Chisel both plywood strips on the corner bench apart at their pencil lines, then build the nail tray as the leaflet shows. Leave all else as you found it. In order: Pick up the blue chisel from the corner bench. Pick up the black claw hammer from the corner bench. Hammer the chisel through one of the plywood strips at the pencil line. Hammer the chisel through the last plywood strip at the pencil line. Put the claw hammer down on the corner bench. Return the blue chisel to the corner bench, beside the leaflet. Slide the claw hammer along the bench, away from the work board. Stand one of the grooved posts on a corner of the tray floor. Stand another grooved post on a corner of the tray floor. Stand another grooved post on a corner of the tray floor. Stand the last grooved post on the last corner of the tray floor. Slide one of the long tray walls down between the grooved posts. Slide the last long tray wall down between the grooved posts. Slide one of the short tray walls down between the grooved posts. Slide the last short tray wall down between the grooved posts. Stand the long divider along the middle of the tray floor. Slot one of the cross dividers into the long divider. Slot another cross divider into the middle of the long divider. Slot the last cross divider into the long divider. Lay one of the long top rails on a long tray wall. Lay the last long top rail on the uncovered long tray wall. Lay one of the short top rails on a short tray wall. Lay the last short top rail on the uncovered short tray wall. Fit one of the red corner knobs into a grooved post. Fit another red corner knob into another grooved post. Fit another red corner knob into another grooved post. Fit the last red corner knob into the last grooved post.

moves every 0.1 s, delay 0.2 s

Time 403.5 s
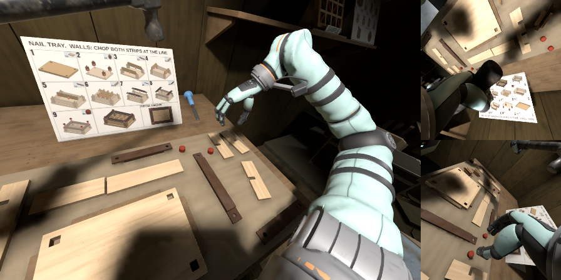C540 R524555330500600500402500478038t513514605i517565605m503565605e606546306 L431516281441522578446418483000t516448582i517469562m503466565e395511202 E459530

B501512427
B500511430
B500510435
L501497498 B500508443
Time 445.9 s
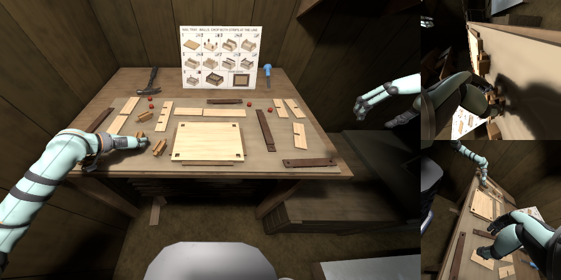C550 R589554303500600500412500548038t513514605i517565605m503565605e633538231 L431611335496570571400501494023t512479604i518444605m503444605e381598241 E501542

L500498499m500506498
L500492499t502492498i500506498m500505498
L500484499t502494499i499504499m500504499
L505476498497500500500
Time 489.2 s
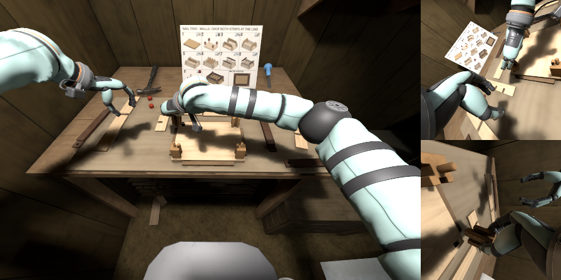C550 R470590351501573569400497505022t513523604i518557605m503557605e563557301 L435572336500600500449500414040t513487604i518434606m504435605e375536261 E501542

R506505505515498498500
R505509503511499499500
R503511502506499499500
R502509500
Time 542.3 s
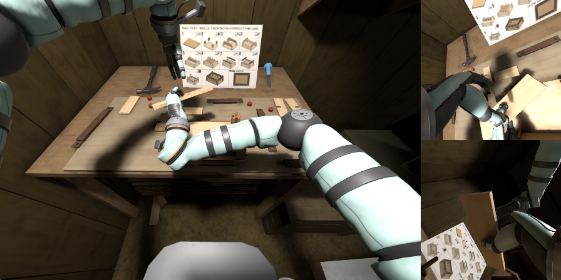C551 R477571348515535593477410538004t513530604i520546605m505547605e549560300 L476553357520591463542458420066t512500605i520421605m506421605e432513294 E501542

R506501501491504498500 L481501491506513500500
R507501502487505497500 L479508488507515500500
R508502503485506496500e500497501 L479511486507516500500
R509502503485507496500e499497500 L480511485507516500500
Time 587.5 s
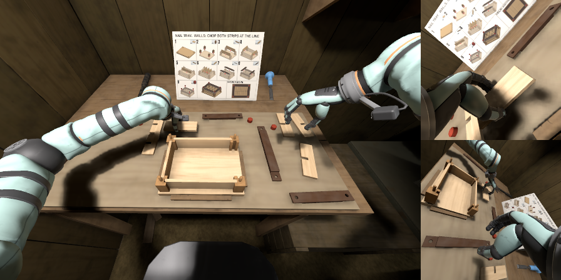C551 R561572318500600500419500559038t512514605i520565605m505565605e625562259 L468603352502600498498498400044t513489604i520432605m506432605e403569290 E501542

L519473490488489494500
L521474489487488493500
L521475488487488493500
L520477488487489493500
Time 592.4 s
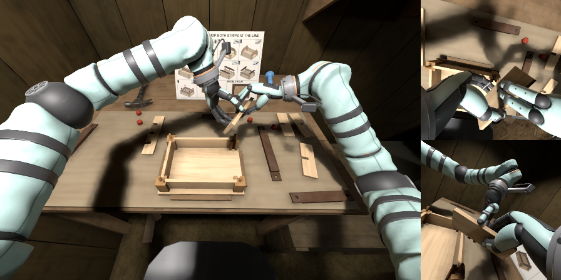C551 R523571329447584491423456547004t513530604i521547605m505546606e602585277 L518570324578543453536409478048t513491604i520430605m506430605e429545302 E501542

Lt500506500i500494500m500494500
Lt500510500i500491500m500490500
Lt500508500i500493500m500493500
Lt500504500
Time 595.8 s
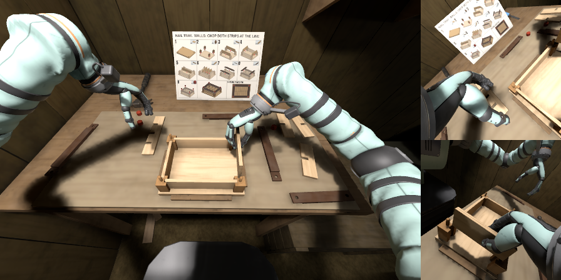C550 R521588312499594466400500502003t513531604i519547605m505546606e597575286 L448571322511596476475479405066t513500605i520421605m506421605e383560274 E501542

L476501495511513503500e491524481
L476501495511513503500e494526482
L478501495510512503500e496523483
L484500495507509503500e498517488
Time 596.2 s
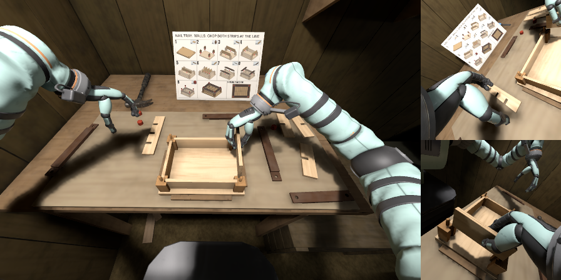C551 R521588312499594466400500502003t513531604i519547605m505546606e597575286 L438571321504599490459493409066t513500605i520421605m506421605e378569265 E501542

L490499496504505502500
L496499498502502501500
hold
hold
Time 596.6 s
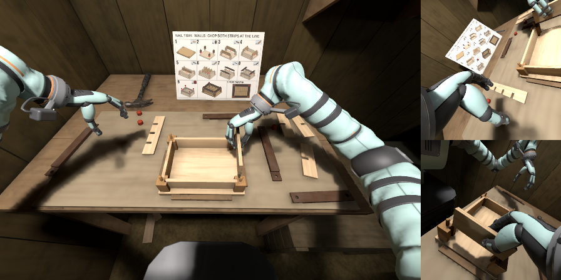C551 R521588312499594466400500502003t513531604i519547605m505546606e597575286 L431572320501600500449500414066t513500605i520421605m506421605e377574261 E501542

hold
hold
hold
R502499499 L502498499
L503498499
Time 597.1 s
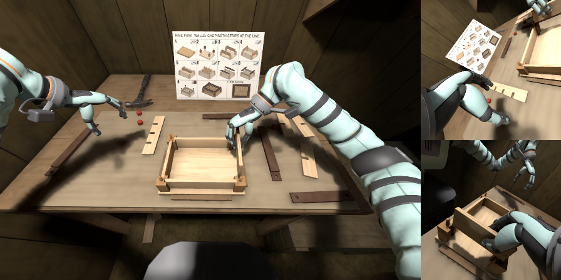C551 R521588312499594466400500502003t513531604i519547605m505546606e597575286 L431572320500600500449500414066t513500605i520421605m506421605e377574261 E501542

L502498499
hold
hold
R501499498498499501500t501518493
R501501498497497503500
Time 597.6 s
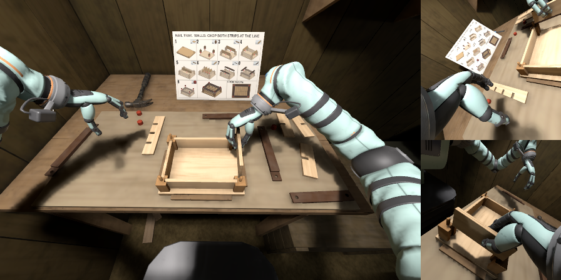C551 R521588312499594466400500502003t513531604i519547605m505546606e597575286 L432572320500600500449500414066t513500605i520421605m506421605e377574261 E501542

R501502498496497504500
R501502498496497504500
hold
hold
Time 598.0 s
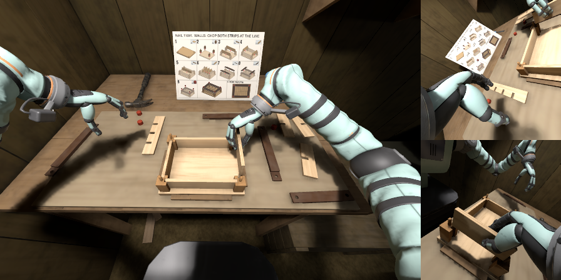C551 R521589311496592461400495498004t512530604i519547605m505546606e596577286 L432572320500600500449500414066t513500605i520421605m506421605e377574261 E501542

R500499499
hold
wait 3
R500499497499501500500
R499500496
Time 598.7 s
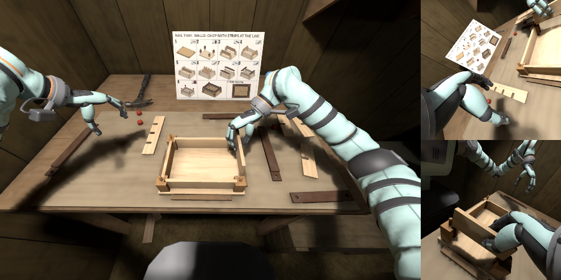C551 R521589311496592460400494497004t512530604i519547605m505546606e596577286 L432572320500600500449500414066t513500605i520421605m506421605e377574261 E501542

R499501498
R500502499
R503502499
R503501499
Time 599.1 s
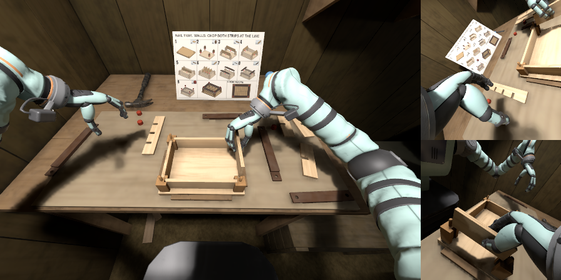C551 R521590311496591460400495498004t512530604i519547605m505546606e596578285 L432572320500600500449500414066t513500605i520421605m506421605e377574261 E501542

R500501499499500500500
R499501500
R501500502
R501500501501500500500
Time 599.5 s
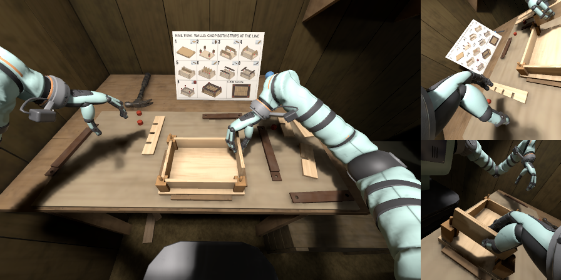C551 R521592311496591459400495498004t512530604i519547605m505546606e596578285 L432572320500600500449500414066t513500605i520421605m506421605e377574261 E501542

R499500500502500500500
R500500499502500500500
R502500498502500500500
R502500498503500500500
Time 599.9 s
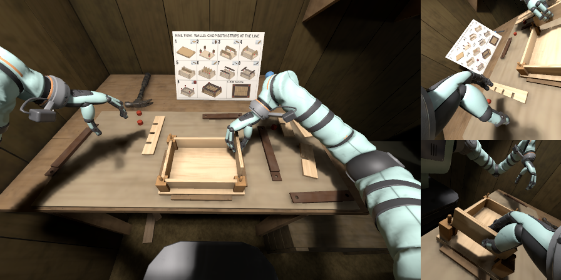C551 R521592312496592460400495498004t512530604i519547605m505546605e596579285 L432572320500600500449500414066t513500605i520421605m506421605e377574261 E501542

R500500498
R499501498502500500500
R500502497502500500500
R501501497502500500500
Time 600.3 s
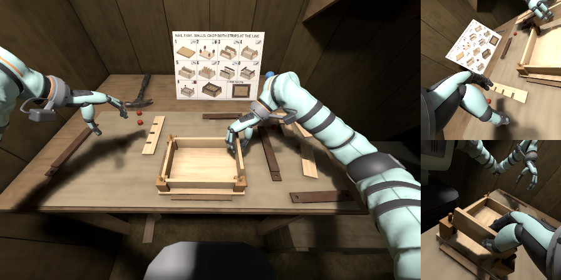C551 R521593311496593464400495498004t512530604i519547605m505546605e596579284 L432572320500600500449500414066t513500605i520421605m506421605e377574261 E501542

hold
hold
R501499499
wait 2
R501506499
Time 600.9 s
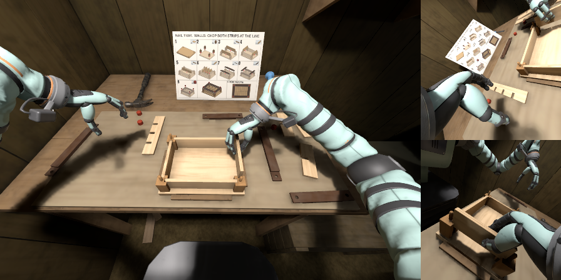C551 R521594311496594465400495498004t512530604i519547605m505546605e597580284 L432572320500600500449500414066t513500605i520421605m506421605e377574261 E501542

R501515499
R501519498
R500518498
R500513499
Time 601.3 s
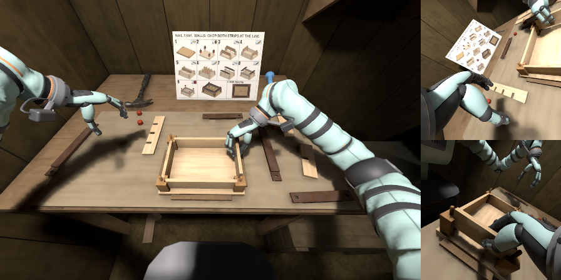C551 R521601311496594465400495498004t512530604i519547605m505546605e597583282 L432572320500600500449500414066t513500605i520421605m506421605e377574261 E501542

R501506499
R501502499
hold
hold
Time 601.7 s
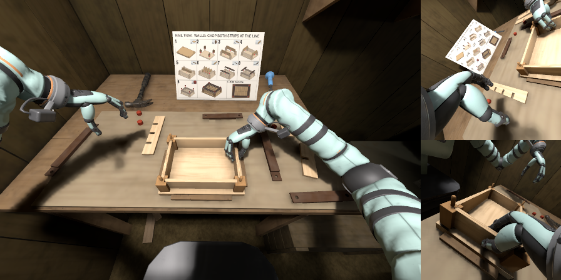C551 R521604311496594465400495498003t512530604i519547605m505546605e596586281 L432572320500600500449500414066t513500605i520421605m506421605e377574262 E501542

hold
Rt501514495i499492497m499493497 L502501502500503500500t500498500i500503500m500503500
Rt500505499i500497499m500498499 L503505505500506500500t500496500i500502500m500502500
Rt500499500i500501500m500501500 L505510510500510500500t500488501i499506501m500506500
R501499499t500499500i499502500m500501500 L506514514500515500500t500499500i500501500m500501500
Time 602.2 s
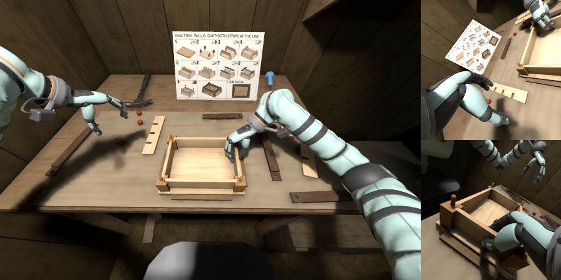C550 R521604311496594465400495498004t512530604i520547605m505546606e596586281 L432573321500600500446500416064t513499605i520423605m506422605e379575263 E501542

R501495499t500498500m500502500 L508516516501517500500t500492500i500505500m500505500
R500488498t500498500i500502500m500502500 L508517517501518500500t500504499i500499499m500499500e523521516
R500478498t500495500i500505500m500507500e500491505 L508518517501518500500
R502470499500501500500t500494500i501507500m500508500e501486507 L508518517501518500500
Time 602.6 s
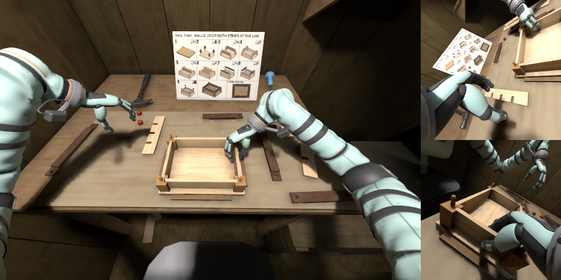C551 R521602311496594465400495498008t512528605i519549605m505548606e597584281 L435580327501600500429500430054t513493605i520427605m506426605e386584268 E501542

R505467499501502500500t500496500 L508518517501518501500i500499500
R510469500502504499500 L508517518501518501500
R519475502504509498500 L508517518501518500500
R527480503506512498500i500501500 L508518517500518500500
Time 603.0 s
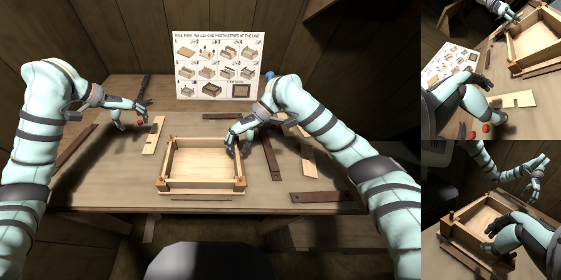C551 R523590311496594467400495500020t512522605i520555605m505556606e599577283 L438588336500600500412500453059t513497604i520425605m506425605e395588274 E501542

R532484503507514497500 L508517517501518501500
R535485503508515496500 L508517517501518501500e525499518
R535485503508516496500 L507517517501517500500e526497518
R533485504507516497500 L506515515501515500500e523495517
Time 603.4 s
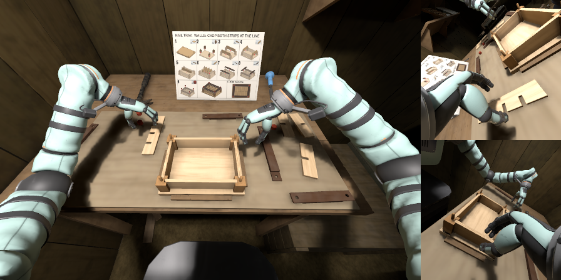C551 R534582313494597477402499519022t512522605i520557605m505557606e611571276 L441597344500600500402500480060t513497604i520425605m506425605e404588282 E501542

R533486504507515496500 L504511511501511501500
R533486504508515496500e518490479 L503506506501507501500
R532485504508515496500e516491479 L501502502
R529487502507514496500e514490481 L500499499500501500500
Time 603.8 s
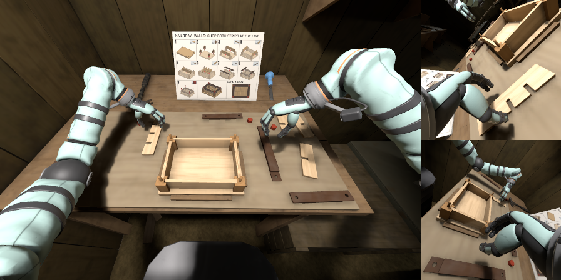C551 R549577315496599490409500542022t512522605i520557605m505557606e621565265 L443604350500600500400500500060t513497604i520425605m506425605e412587287 E501542

R521490501505510497500
R512494501503506498500
R505496501
R501498500
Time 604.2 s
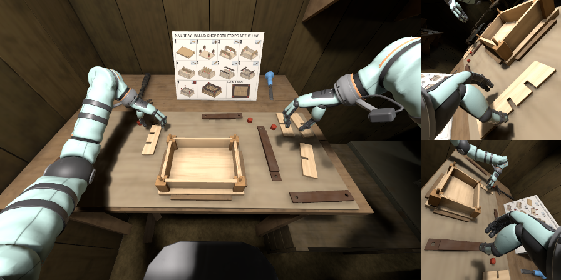C551 R561572317499600500419499558022t512522605i520557605m505557606e626562259 L444604351500600500400501502060t513497604i520425605m506425605e412586288 E501542

hold
hold
hold
hold
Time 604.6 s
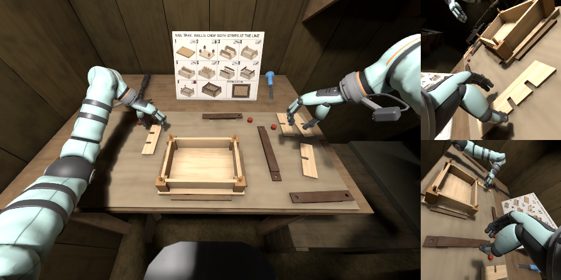C551 R562572317500600500419500559022t512522605i520557605m505557606e626561258 L444604351500600500400500502060t513497604i520425605m506425605e412586287 E501542

L499499499
R499499499 L498499500
hold
L498498499
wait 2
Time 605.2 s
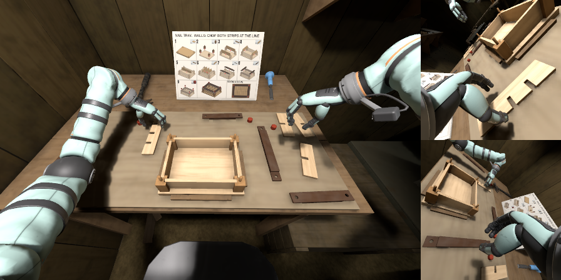C551 R561572317500600500419500559022t512522605i520557605m505557606e626561258 L443604351500600500400500502060t513497604i520425605m506425605e412586287 E501542

L500508498501500501500
L500517497
L499516498
L500512499
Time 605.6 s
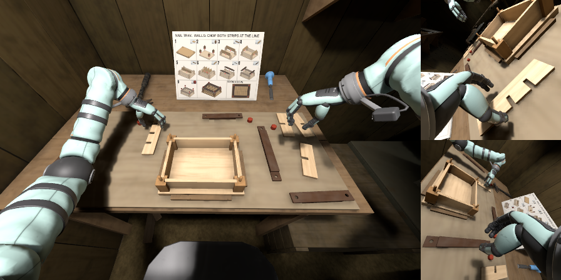C551 R561572317500600500419500559022t512522605i520557605m505557606e626561258 L443608351499600500400499502060t513497604i520425605m506425605e412588286 E501542

L500506498
hold
hold
hold
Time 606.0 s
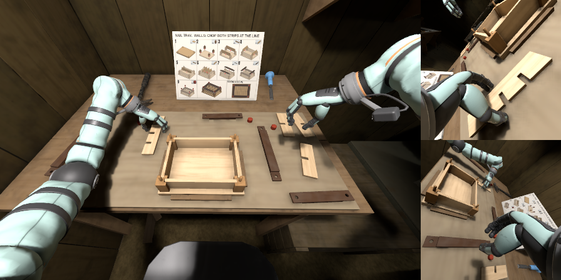C551 R561572317500600500419500559022t512522605i520557605m505557606e626561258 L443611351500600501400500502060t513497604i520425605m505425605e413590285 E501542

Lt500494500i500506500m500505500
L499499499
Lt500494500i500506500
Lt500495500i500505500m500505500
Lt500495500i500506500m500505500
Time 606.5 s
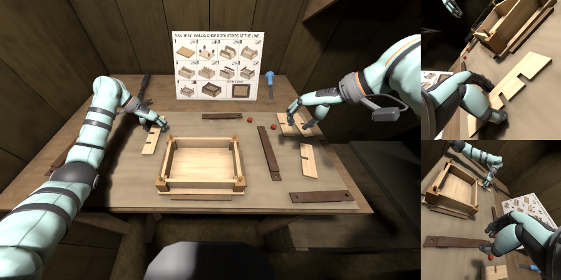C551 R561572317500600500419500559022t512522605i520557605m505557606e626562259 L443611351500600501400500502050t513491604i520430605m505429605e413590286 E501542

Lt500495500
Li500505500m500505500
Lt499500500i500505500m500504500
Li500499500m500502500
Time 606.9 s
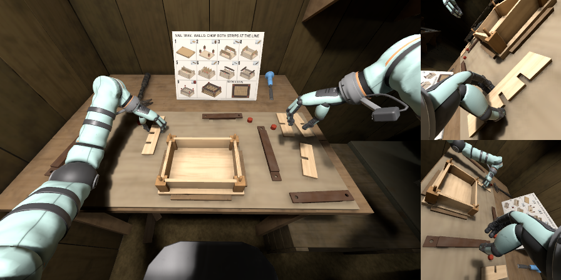C551 R561572317500600500419500559022t512522605i520557605m505557606e626562259 L443611351500600500400500502042t513488604i520433605m505433605e413590286 E501542

Lt500491499i500504500m500502500
Lt501481497i499508499m500506499
Lt502474494i499512498m500510497
Lt502477495m500511497
Lt502476494i499514498m500513497
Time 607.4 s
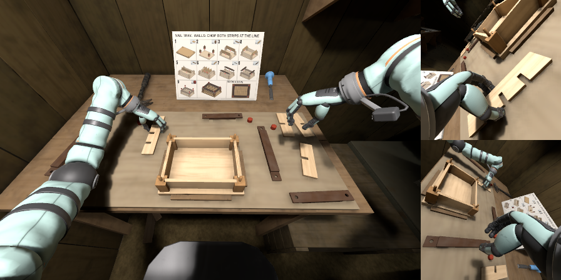C551 R561572317500600500419500559022t512522605i520557605m505557606e626562259 L443611351500600500400500502039t513485604i520434605m505434605e413590286 E501542

hold
hold
Rt500495500i500505500m500505500 L499492499
Rt500491500i500509500m500509500 L500484499500499500500
L503472498499497501500
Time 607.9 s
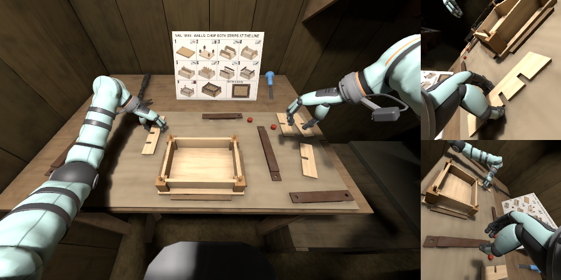C551 R561572317500600500419500559023t512522605i520557605m505557606e626562258 L443610351500600500400500502038t513486604i520435605m506435605e413589286 E501542

L507463496497494502500
L512461495494490502500
L516464494491487503500e500479511
L518468494490486504500
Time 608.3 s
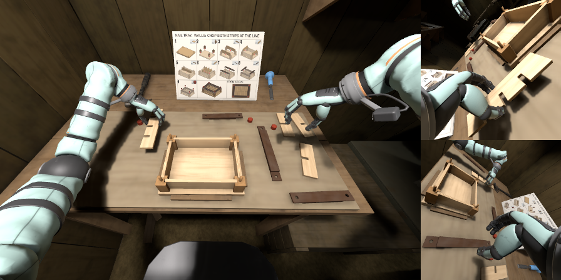C551 R561572317500600500419500559039t512514605i520566605m505565606e626561258 L447595349497600494401496490038t513486604i520435605m506435605e409582288 E501542

L519473494491485503500
L519481494491485503500
L519488493490485503500
L519492493490485503500
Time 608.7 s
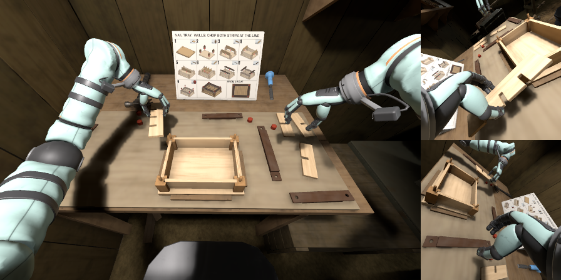C551 R561572317500600500419500559039t512513605i520566605m505565606e626561258 L455585346494597478406487469038t513486604i520435605m506435605e409574292 E501542

L518493493491485504500
L518494494491485504500
L518494494490485503500
L518494493490485503500
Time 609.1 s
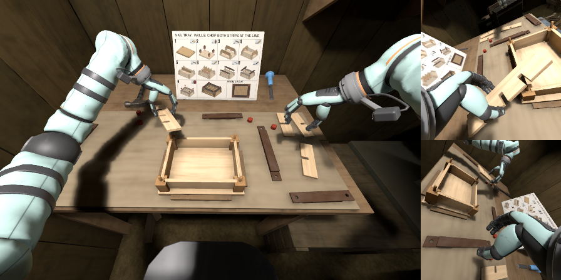C551 R561572317500600500419500559039t512513605i520566605m505565606e626561258 L463583344494593464415477453038t513486604i520435605m506435605e411569294 E501542

L518494493491484504500e509493505
L518495493491485504500
L518494493491485503500
L517494493491485503500
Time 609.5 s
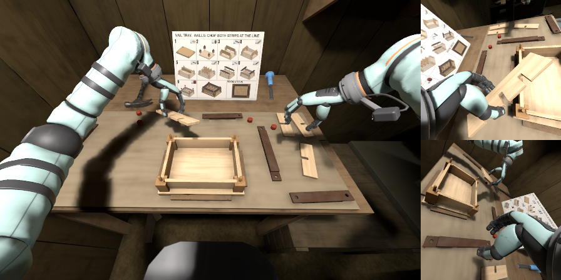C551 R561572317500600500419500559039t512513605i520566605m505565606e626561258 L472581340499586448431462438038t513486604i520435605m506435605e414565296 E501542

L517494493491485504500
L518494493491485504500t503475494
L518495493490485503500
L517495493490485503500
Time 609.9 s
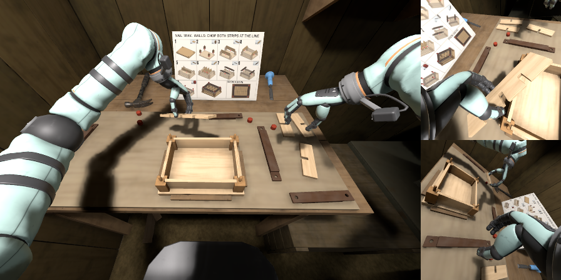C551 R561572317500600500419500559039t512513605i520566605m505565606e626562258 L480579338506579439447451431038t513486604i520435605m506435605e417560298 E501542

L517494493491484504500
L517494493491484504500
L516495493491485503500
L516495493491485503500
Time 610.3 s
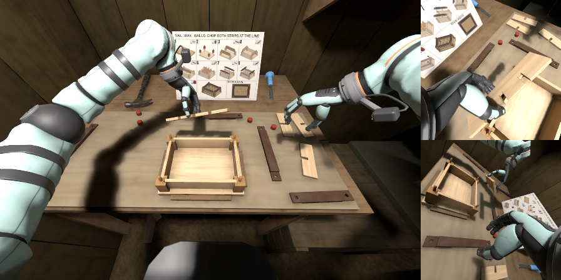C551 R561572317500600500419500559039t512513605i520566605m505565606e626561258 L488577335518570431468437429038t514486605i520435605m506435605e420554300 E501542

R498498499 L517494492491485504500
R495496500500501502500 L517494492491485504500
R490493502500501506500 L517495492490485504500
R483489505501502510500 L517495492490485504500
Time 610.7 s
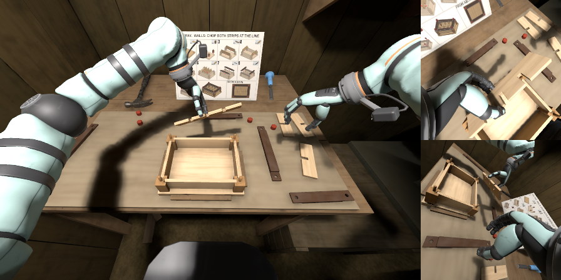C551 R560572318499600500420499559039t512513605i520566605m505565606e625562259 L496575332530561427488426434038t514486605i520435605m506435605e424550301 E501542

R476485508501503514500 L516494492491485503500e512496503
R471483510501503516500 L516494492491485503500
R469482510501503517500 L516495492491485504500
R469482510501503518500 L516495492491485504500
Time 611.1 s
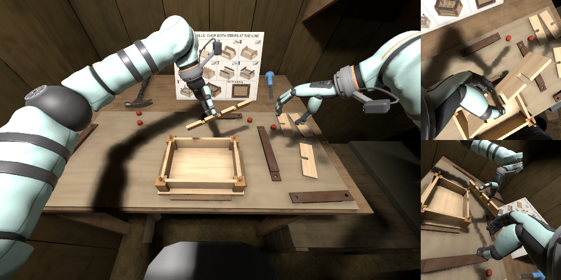C551 R549565322476597501424481563039t512513605i520566605m505566606e622565264 L506573328546551427509416447038t514486605i520435605m506435605e428546302 E501542

R470482509501503518500e481521517 L517495492491485504500
R471487508501502516500 L516494492491485503500
R474492507502502513500 L514494492492487503500
R480497505501502509500 L510496494494490502500
